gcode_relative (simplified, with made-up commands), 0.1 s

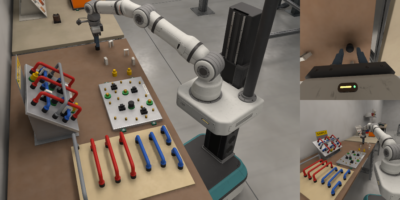R 257 -715 39, 0 0 -100, -35 -94 0, 41. Base. Camera 1025 783 978, -47 -60 -64, -79 62 0

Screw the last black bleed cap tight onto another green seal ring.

G91 G1 X0.3 Y0.3 Z-6.2
